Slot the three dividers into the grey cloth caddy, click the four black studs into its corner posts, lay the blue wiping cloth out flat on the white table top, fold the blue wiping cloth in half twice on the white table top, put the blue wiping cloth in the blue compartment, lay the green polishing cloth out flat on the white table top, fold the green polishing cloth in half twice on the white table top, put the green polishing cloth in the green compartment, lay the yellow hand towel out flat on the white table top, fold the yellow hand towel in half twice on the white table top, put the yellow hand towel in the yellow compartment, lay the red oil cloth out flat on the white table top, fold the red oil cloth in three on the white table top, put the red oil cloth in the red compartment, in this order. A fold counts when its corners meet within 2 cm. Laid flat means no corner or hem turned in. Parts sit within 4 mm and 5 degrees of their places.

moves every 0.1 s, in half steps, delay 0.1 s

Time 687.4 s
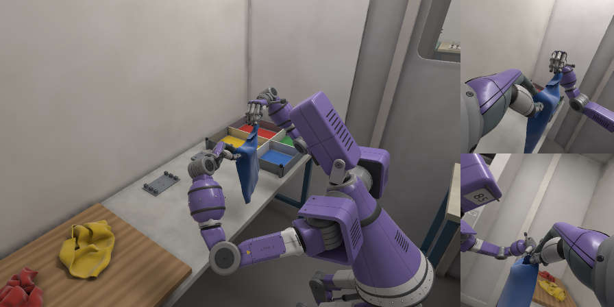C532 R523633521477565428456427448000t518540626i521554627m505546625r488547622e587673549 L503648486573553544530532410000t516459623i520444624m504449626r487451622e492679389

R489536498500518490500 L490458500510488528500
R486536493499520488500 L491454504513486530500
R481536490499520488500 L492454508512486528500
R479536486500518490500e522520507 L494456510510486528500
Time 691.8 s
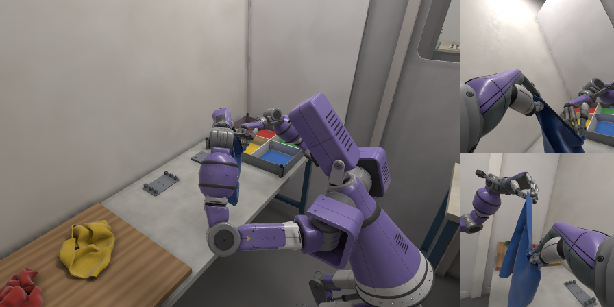C532 R510657515466572440422443476000t518540626i520554627m505547626r488547622e599687552 L495619492511567574518572433000t517458623i521445625m504453626r487453622e491662392

hold
hold
hold
hold
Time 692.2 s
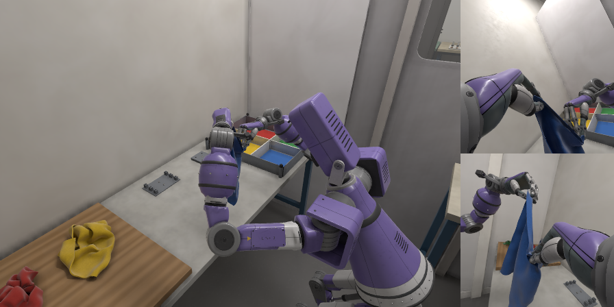C532 R510657515466572440422443476000t518540626i520554627m505547626r488547622e599687552 L495619492511567574518572433000t517458623i521445625m504453626r487453622e491662392

hold
hold
hold
hold
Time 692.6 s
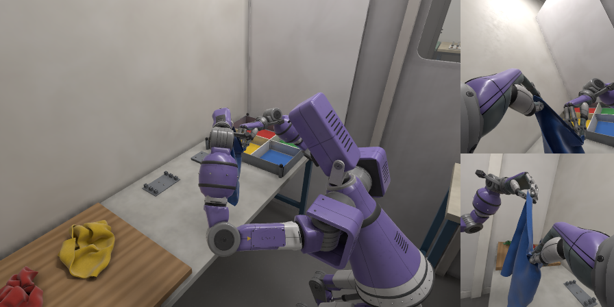C532 R510657515466572440422443476000t518540626i520554627m505547626r488547622e599687552 L495619492511567574518572433000t517458623i521445625m504453626r487453622e491662392

hold
hold
hold
R500502498500500498500t499522492i499484494m500497497r500501500
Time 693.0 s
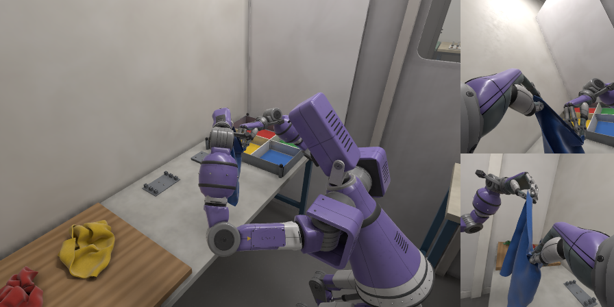C532 R510657515466572440422443476000t518540626i520554627m505547626r488547622e599687552 L495619492511567574518572433000t517458623i521445625m504453626r487453622e491662392

R500504498t498516495i500488496m500499498
R500506498t497503498i501498499m500506500r500507500
R504510499i501496498m500503500r500503500
R509510502t497499498i500504500m500508501r500507500
